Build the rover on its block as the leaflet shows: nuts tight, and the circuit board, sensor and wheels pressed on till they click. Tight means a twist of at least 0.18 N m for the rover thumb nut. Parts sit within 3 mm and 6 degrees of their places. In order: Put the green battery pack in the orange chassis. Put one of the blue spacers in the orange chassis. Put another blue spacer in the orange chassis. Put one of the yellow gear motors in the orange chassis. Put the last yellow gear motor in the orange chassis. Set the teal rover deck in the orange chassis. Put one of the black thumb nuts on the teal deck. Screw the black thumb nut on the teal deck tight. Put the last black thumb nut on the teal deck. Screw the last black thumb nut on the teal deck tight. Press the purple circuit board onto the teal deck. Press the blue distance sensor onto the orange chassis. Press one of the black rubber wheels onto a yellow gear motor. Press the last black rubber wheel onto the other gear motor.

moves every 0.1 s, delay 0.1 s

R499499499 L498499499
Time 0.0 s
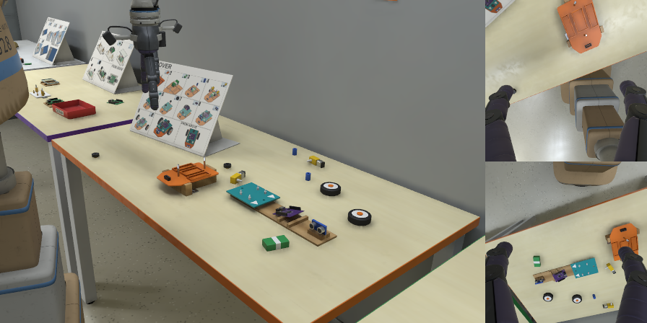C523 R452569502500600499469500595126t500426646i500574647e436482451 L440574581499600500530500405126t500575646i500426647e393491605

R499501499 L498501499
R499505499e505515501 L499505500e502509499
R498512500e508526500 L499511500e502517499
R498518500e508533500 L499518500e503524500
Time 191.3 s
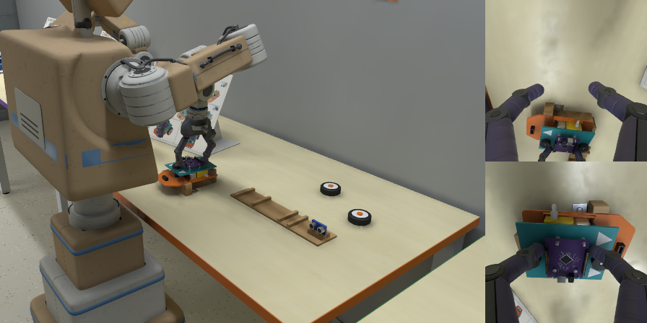C523 R468637570492599511418500442055t500465645i500537647e502546521 L431631607510599490567500575054t500536646i500465646e386535642

R506479492500502500500t500499500
R518480482499508501500t500498500
R532491471498516501500t500497500i500501500
R542500463497522501500
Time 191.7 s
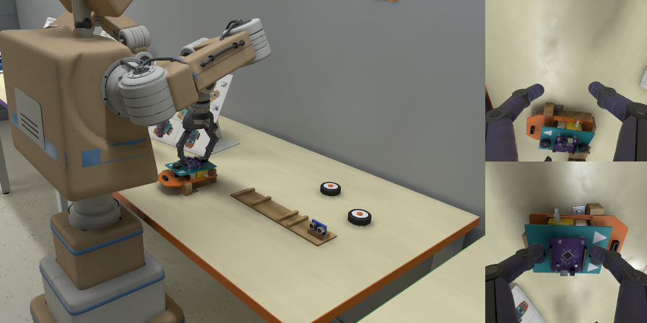C523 R470632569492599511417500444056t500464645i500537647e506543517 L430631607511599490567500575054t500536646i500465646e386535642

R546503459496524500500i500502500
R546503458496525500500
R546503458497525500500t500498501i500502500e524500457
R546503458497525501500
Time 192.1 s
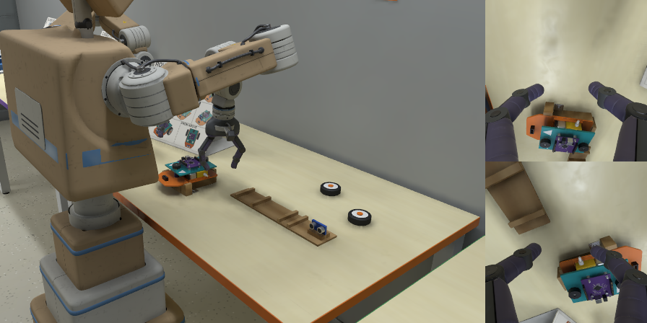C523 R490632551495599509402497478060t500461645i500538647e520544500 L431631607510599490567500575054t500536646i500465646e386535642

R545502459497524501500
R546502458496525500500i500501500
R546502459496525499500t500499500i500502500
R546502459497525499500e506499460
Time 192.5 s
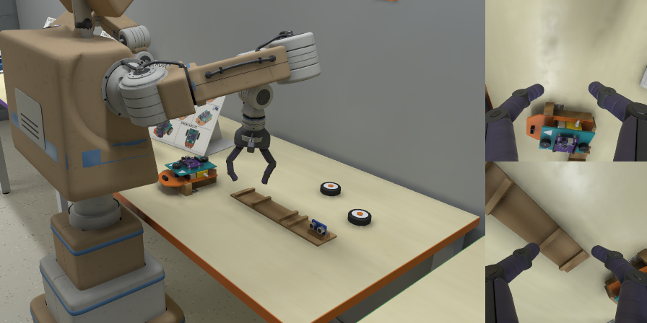C523 R511634534497600506401496516063t500459646i500539647e528545480 L431631607511599490567500575054t500536646i500465646e386535642

R546501459498524499500i500501500e502495463
R546501459498525499500e501499465
R544501460498525499500e500504470
R542502463498523499500e499504476
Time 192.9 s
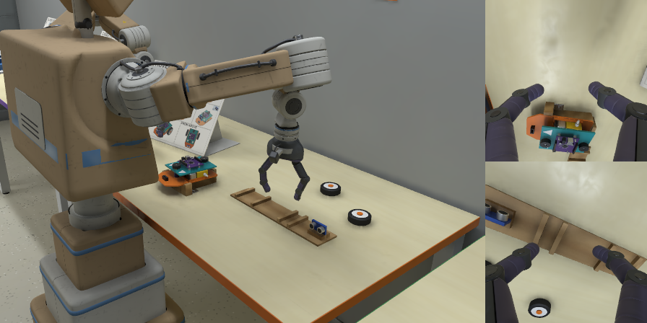C523 R529635519499600504411497546065t500459646i500541647e529545463 L431631607510599490567500575054t500536646i500465646e386535642

R538502466498521498500
R529501473498516498500
R521500480499511498500
R511500489499506499500
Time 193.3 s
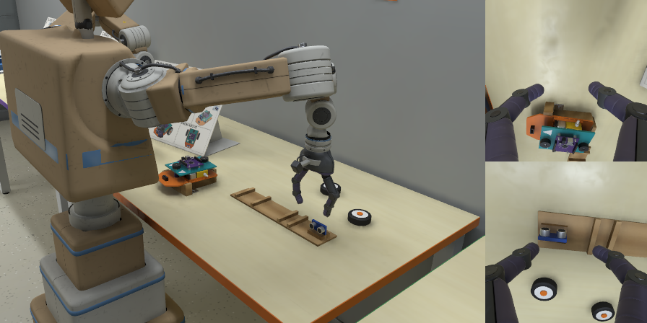C523 R548637502501600502433499574065t500459646i500541647e529547453 L431631607510599490567500575054t500536646i500465646e386535642

hold
R499498500
hold
hold
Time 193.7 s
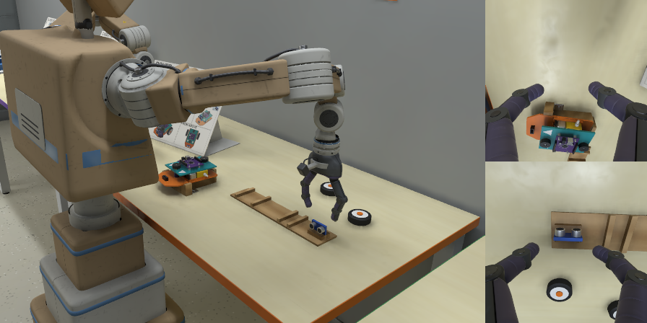C523 R551637499501600501437500578065t500459646i500541647e529547452 L431631607510599490567500575054t500536646i500465646e386535642

hold
hold
R498498502
hold
hold
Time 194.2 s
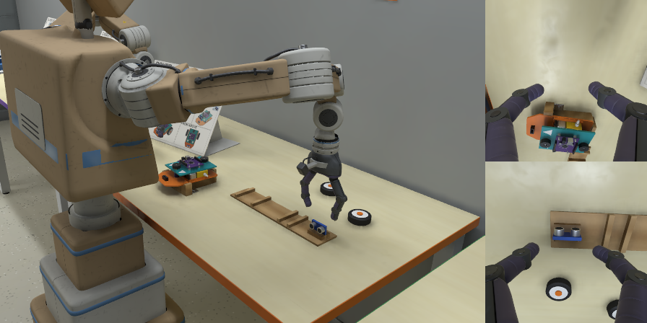C523 R551637500501600501437500578065t500459646i500541647e529547452 L431631607510599490567500575054t500536646i500465646e386535642

hold
R499508499
R499517499
R499518500501500499500
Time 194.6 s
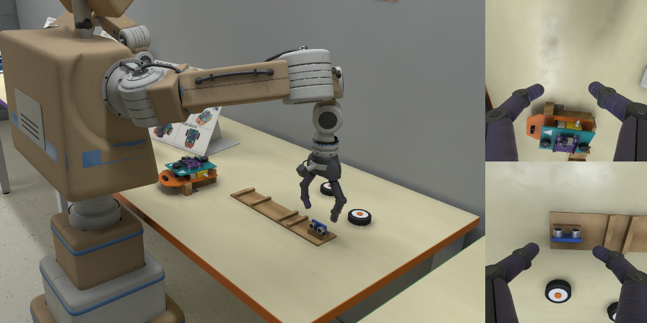C523 R551640500501600501437500578065t500459646i500541647e529548453 L431631607510599490567500575054t500536646i500465646e386535642

R499516500
R499514500
R498512500
hold
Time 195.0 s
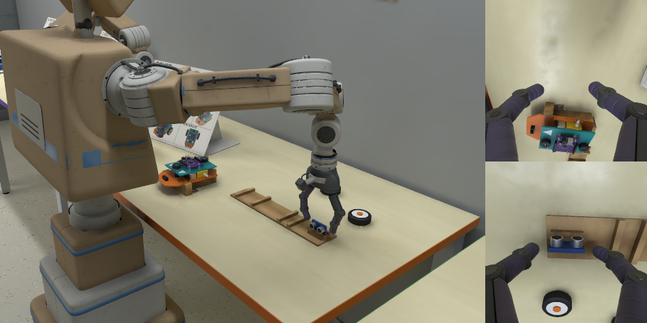C523 R551647500502600501437500578065t500459646i500541647e530552453 L431631607510599490567500575054t500536646i500465646e386535642

R499501499
hold
Rt500506500i500494500
Rt500512500i500488500
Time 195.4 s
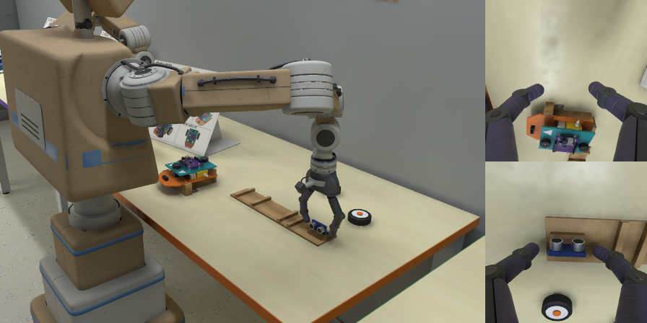C523 R551648500502600501437500578065t500459646i500540647e530553453 L431631607510599490567500575054t500536646i500465646e386535642

Rt500512500i500488500
Rt500511500i500489500
Rt500506498i500491498
Rt500513496i500480494
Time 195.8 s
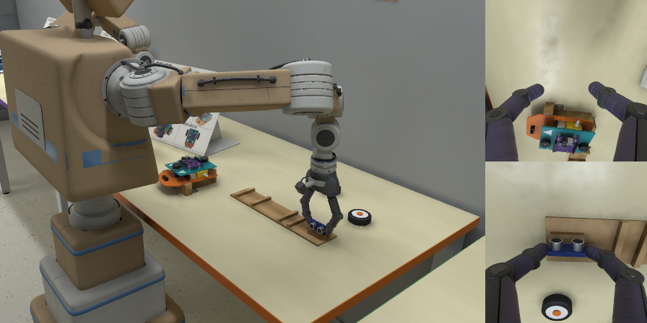C523 R551648500502600501437500578041t500471647i500530647e530553453 L431631607510599490567500575054t500536646i500465646e386535642

Rt500521492i500469488
Rt500522492i500468488
R499497500t500523492i500468488
R499491500
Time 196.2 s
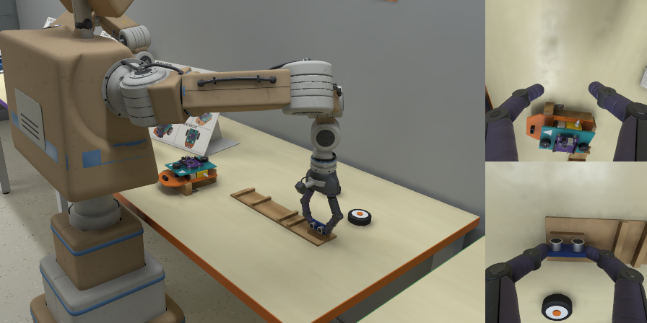C523 R551648500502600501437500578038t500473645i500528646e530553453 L431631607510599490567500575054t500536646i500465646e386535642

R499485500
R499484500
R498487500
hold
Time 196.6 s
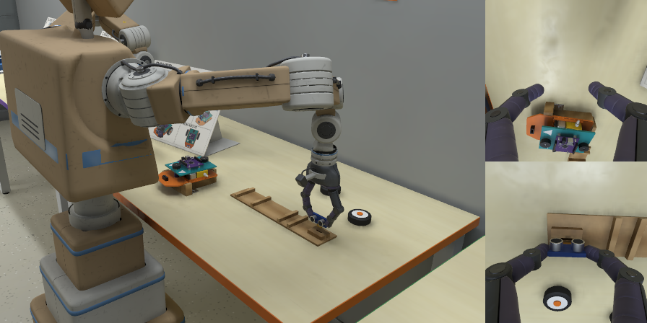C523 R551643500502600502437500578038t500473645i500528646e529551452 L431631607510599490567500575054t500536646i500465646e386535642

hold
hold
B500504500
R499498500 B500517500
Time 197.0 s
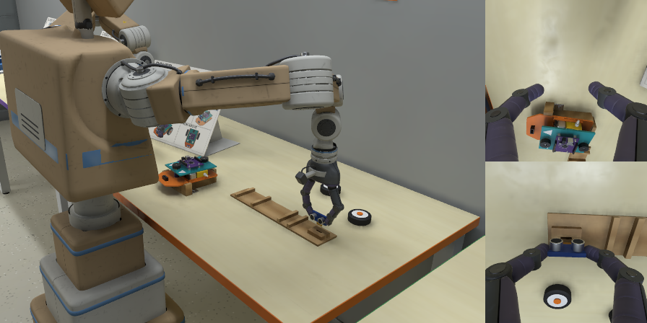C523 R551642500502600502437500578038t500473645i500528646e529550452 L431631607510599490567500575054t500536646i500465646e386535642

B500532499
B499543498
B499545499
B500539499
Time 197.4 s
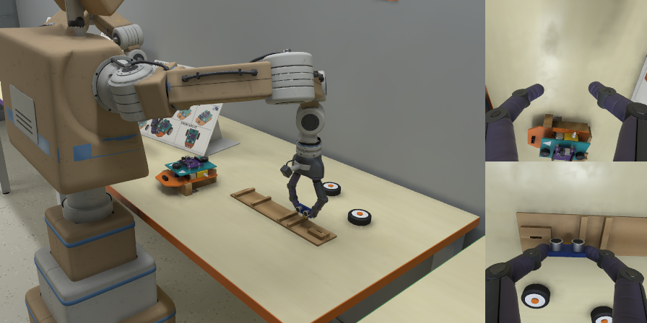C523 R541642511502600501437500578038t500473645i500528646e522550462 L422631619510599490567501574054t500536646i500465646e378535652

B500526499
R502501496
hold
hold
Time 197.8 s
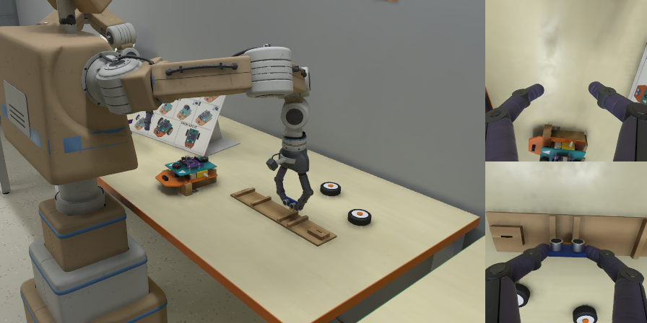C523 R536642518502600501437501578038t500473645i500528646e514550470 L416631626511599490567501574054t500536646i500465646e372535660

hold
hold
hold
hold
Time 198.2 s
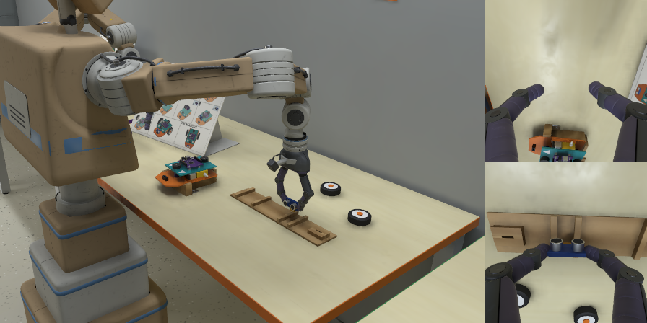C523 R536642517502600501437500578038t500473645i500528646e514550470 L417631625510599490567500574054t500536646i500465646e372535661

hold
R489490505
R477481512500501500500
R462481519
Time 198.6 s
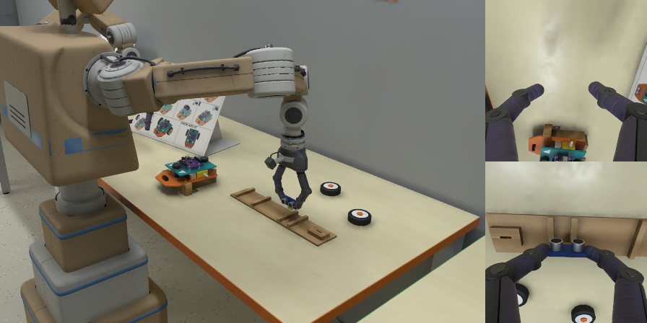C523 R533640519502600502438500578038t500473645i500528646e514550470 L417631625510599490567500574054t500536646i500465646e372535661

R452488524e500486520
R447492526499501501500e500484529
R445494527499502501500
R445494528500502501500
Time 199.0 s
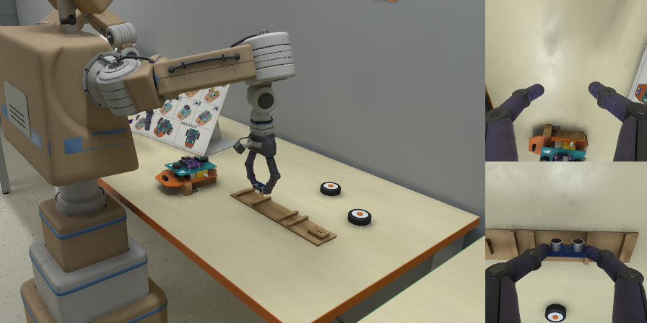C523 R514635529503600501439501579038t500473645i500528646e514544477 L417631625510599490567500574054t500536646i500465646e372535660

R445494528500501502500
R445494527500501502500
R445494527e489492549
R445494527500501501500e484492552
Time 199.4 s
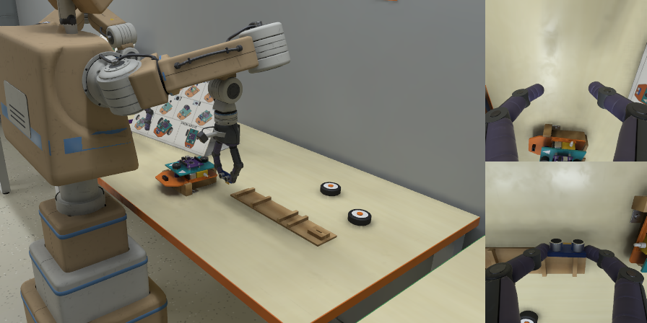C523 R491633541502600500441501580038t500473645i500528646e513542494 L417631625510599490567500574054t500536646i500465646e372535660

R445494528500502501500e479494553
R447494527e476495549
R448494526500501502500
R450495524500501502500
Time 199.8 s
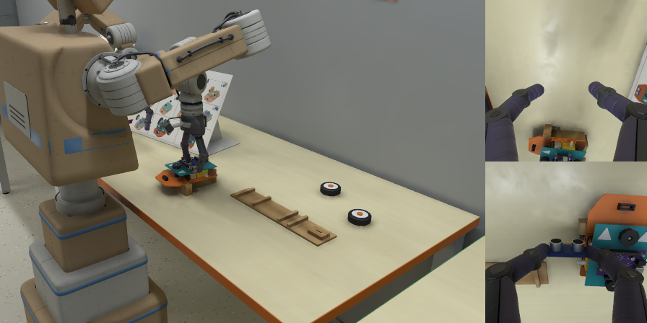C523 R468631553502600500442501581038t500473645i500528646e504538517 L416631625510599490567500574054t500536646i500465646e372535660

R454497522500501501500e466491537
R464501517e469493529
R475506511e481501519
R486513505501501501500
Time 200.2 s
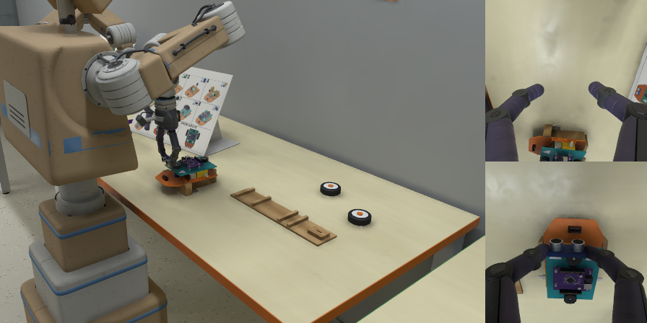C523 R452630561501600499443501582038t500473645i500528646e490536533 L416631626510599490567500574054t500536646i500465646e372535660

R495516501
R500511499
hold
R500499499
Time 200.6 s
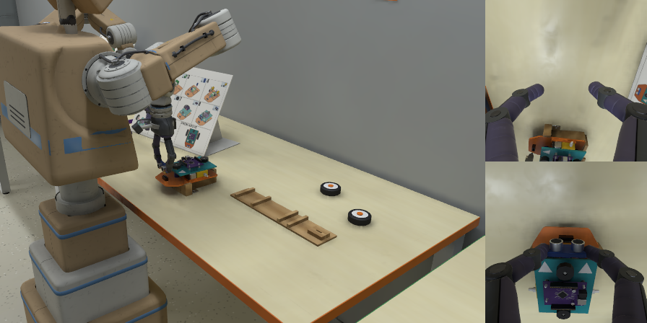C523 R448637563500600500444500583038t500473645i500528646e487540537 L417631625510599490567500574054t500536646i500465646e372535660

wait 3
R500499498
R501499498
hold
R500499498
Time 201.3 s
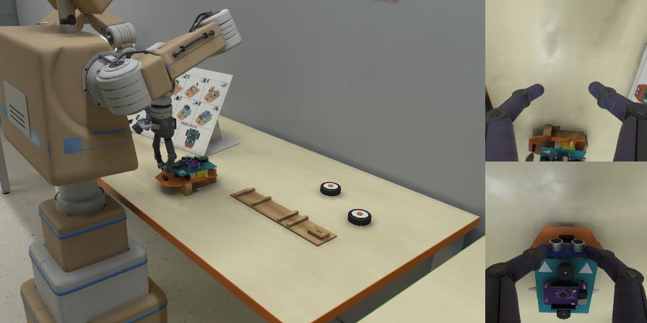C523 R449637563500600500444500583038t500473645i500528646e488540537 L416631625510599490567500574054t500536646i500465646e372535660

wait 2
R500500499
R499502499
R499504498500499501500
R499505498
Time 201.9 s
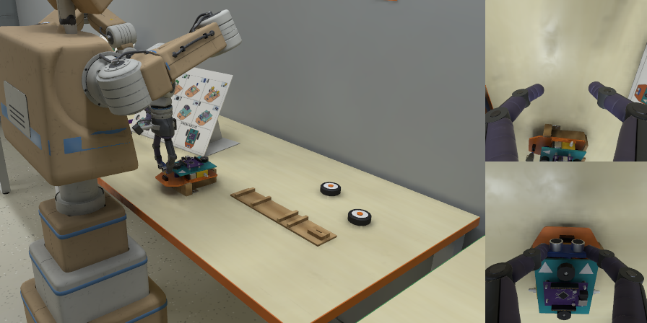C523 R448637563500600500444500583038t500473645i500528646e488541537 L416631625510599490567500574054t500536646i500465646e372535660

R500505498
R500505499
R499505499
R499505499
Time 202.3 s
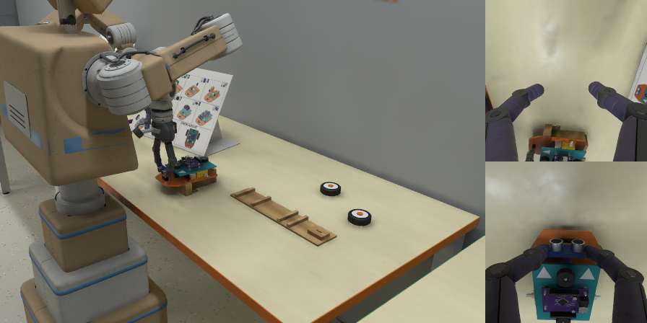C523 R448640563499600500443500582038t500473645i500528646e488543538 L416631625510599490567500574054t500536646i500465646e372535660

R500504499
R500504498
R500499499
R500498499t500521493i500467487
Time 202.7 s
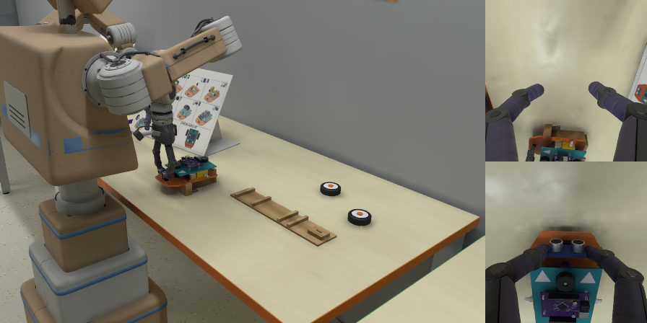C523 R448641563499600500443500582038t500473645i500528646e488544538 L416631625510599490567500574054t500536646i500465646e372535660

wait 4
Rt500517495i500473491
Rt500507499i500489498
Rt500499500i500501500
Rt500497500i500503500
R499500498t500496500i500504500
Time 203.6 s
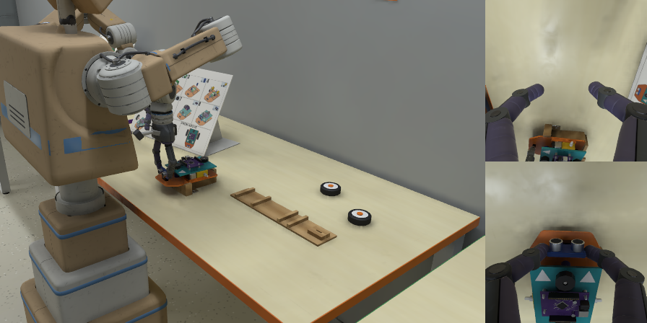C523 R448641563499600500443500582042t500471646i500530646e488544538 L416631625510599490567500574054t500536646i500465646e372535660

Rt500494500i500505500
hold
hold
R500497499
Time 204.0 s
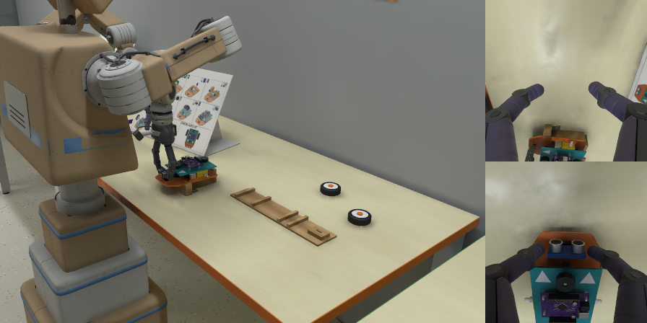C523 R448641563499600500443500582052t500465646i500534646e488544538 L416631625510599490567500574054t500536646i500465646e372535660

R501486499500499500500
R504473499500496499500t500498500i500502500
R518467499499485496500
R535470499498473492500t500496500i500504500
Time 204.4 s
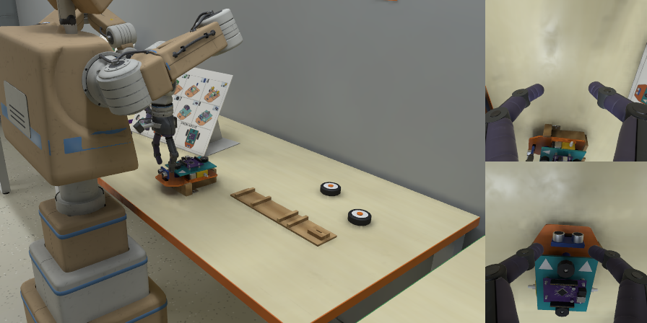C523 R450634563501600500439500579055t500464646i500536646e488540536 L416631625510599490567500574054t500536646i500465646e372535660

R549480499497466490500
R558492498496464490500t500496500i500504500
R562497498494464489500e508490485
R563498499493464489500t500496500i500504500e505491488
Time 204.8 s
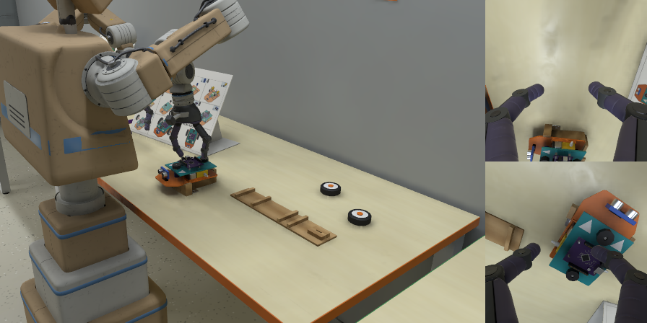C523 R471628563514599499409514540063t500460646i500539646e492531529 L416631625510599490567500574054t500536646i500465646e372535660

R561498500492465489500e504494491
R561498499491465489500t500496500i500504500e504497493
R561499499489466489500e503499496
R562499499488466489500t500497500i500504500e503501497
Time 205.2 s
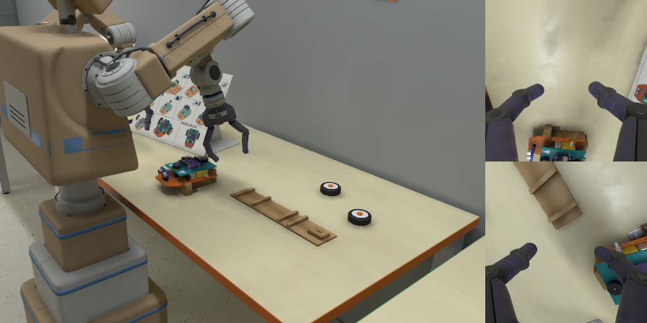C523 R498627562530595498405529488071t500455646i500543646e494528524 L416631625510599490567500574054t500536646i500465646e372535661

R563500499487465489500e507508497
R563500499485466489500t500497500i500503500e511514496
R563500499484467489500e513520497
R564501499483467489500t500498500i500503500e516526496
